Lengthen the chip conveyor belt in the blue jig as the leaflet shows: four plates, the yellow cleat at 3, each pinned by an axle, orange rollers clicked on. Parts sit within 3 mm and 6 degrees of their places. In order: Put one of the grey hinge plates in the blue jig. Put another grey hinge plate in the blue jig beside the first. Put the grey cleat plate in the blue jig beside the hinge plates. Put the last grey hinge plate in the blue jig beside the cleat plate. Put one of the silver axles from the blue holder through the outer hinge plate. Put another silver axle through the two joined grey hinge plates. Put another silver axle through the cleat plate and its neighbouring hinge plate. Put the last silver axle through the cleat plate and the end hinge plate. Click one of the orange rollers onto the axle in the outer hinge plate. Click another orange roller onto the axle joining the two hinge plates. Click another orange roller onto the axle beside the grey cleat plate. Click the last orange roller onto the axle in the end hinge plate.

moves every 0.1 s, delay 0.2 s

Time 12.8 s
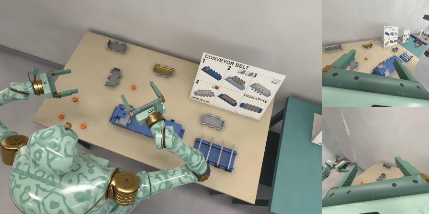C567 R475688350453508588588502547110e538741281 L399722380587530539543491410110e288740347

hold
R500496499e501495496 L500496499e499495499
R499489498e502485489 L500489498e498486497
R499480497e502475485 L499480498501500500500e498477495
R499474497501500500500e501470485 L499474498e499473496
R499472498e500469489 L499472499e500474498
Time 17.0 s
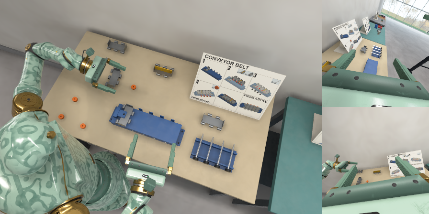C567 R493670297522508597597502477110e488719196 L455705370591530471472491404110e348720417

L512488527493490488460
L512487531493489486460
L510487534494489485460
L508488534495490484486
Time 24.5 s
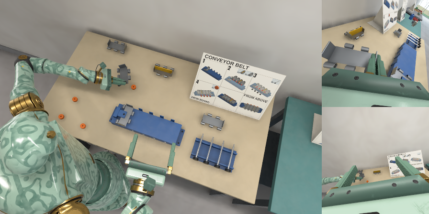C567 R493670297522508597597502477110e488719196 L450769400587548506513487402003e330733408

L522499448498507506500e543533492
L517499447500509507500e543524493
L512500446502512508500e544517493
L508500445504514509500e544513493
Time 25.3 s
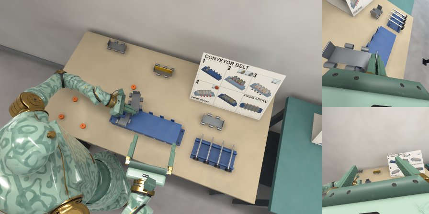C567 R493670297523508597597502477110e488719196 L464770356573567486489490401003e365757401

L493516470508513506500
L493516476507511505500
L495512485505508503500
L497504494
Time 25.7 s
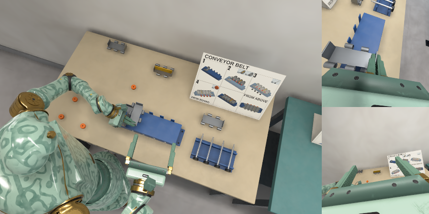C567 R493670297523508597597502477110e488719196 L462776342563575480470499405003e376759398

hold
hold
L500499500
hold
hold
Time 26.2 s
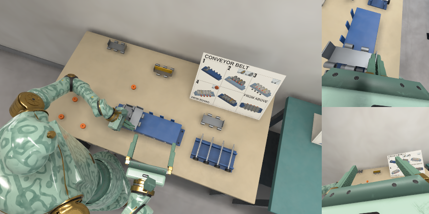C567 R493670297522508597597502477110e488719196 L461778339560577479465501406003e378760397

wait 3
L499499500
hold
hold
L499500501
L500507502501499502500e500504497
L500513502502499504500e501505495
L500514502
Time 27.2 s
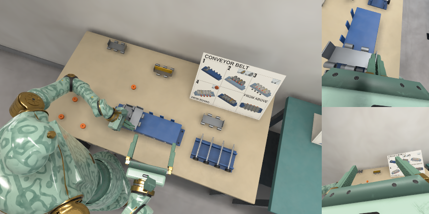C567 R493670297522508597597502477110e488719196 L461779340560577479465501406003e378760397

L500510502501500501500
L500506502
L500502502
L500501502500500499500
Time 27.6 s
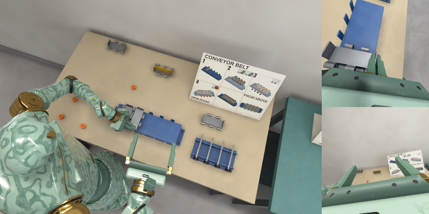C567 R493670297522508597597502477110e488719196 L461784340557580480466501406003e377762396

L500502501500500497500
L499503501499499495500
L498504502498499492500
L497503502497500490500
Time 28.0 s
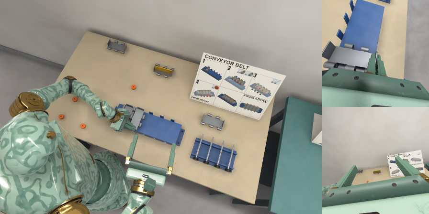C567 R493670297522508597597502477110e488719196 L461786341559578479466501406003e375762395

L496503502497501489500
L497503502497501491500
L498502502498500494500
hold
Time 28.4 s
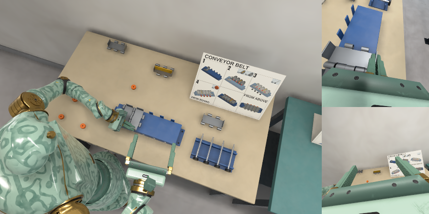C567 R493670297522508597597502477110e488719196 L460787341570567475465501406003e364764395

L499501502
hold
hold
L499502502500500500512
hold
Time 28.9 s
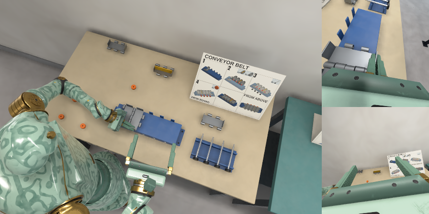C567 R493670297522508597597502477110e488719196 L460788341571565474465501406003e362764395

hold
hold
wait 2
L500493499
L500480499
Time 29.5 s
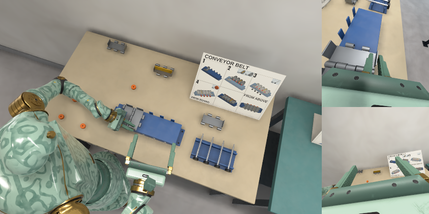C567 R493670297522508597597502477110e488719196 L460788342571565474465501406015e362764396

L499470503500499500509e509494506
L498468509500497500500
L498473523500493500500
L497484541500487500500
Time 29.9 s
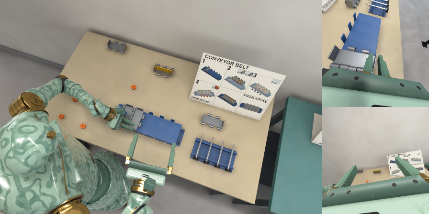C567 R493670297522508597597502477110e488719196 L460781342571565475466501406024e364762397

L495493553500483500500
L493497557500482500500
L493497557500482500500e474484509
L494498557500482500500
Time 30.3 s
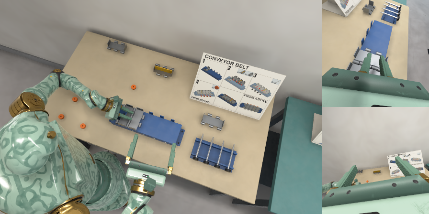C567 R493670297522508597597502477110e488719196 L459773357575565487482501402024e359756403

L494499557500482500500
L493501558500482500500
L493501558500482500500
L492502557500481500500
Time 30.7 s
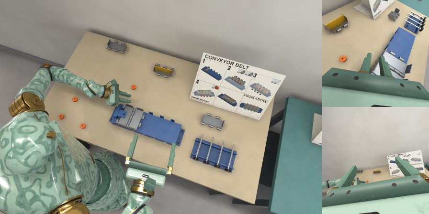C567 R493670297522508597597502477110e488719196 L456772382576565506508500400024e349748407

L492503557501481500500
L492504556501482501500e495497500
L492505557500482501500
L492506556500482500500
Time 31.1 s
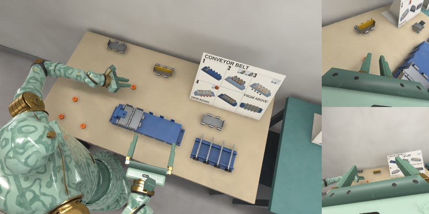C567 R493670297522508597597502477110e488719196 L453773406571565526535500406024e344742409

L492506555500482500500
L491507556500481500500
L491509555500482500500
L491510555500482500500
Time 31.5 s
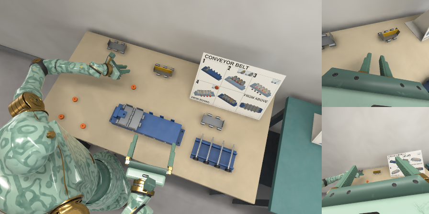C567 R493670297522508597597502477110e488719196 L449776431562566544558500418024e343742409

L492510554501482500500
L492512553501482500500e520513497
L491512553500482500500e524513497
L491513552500482500500
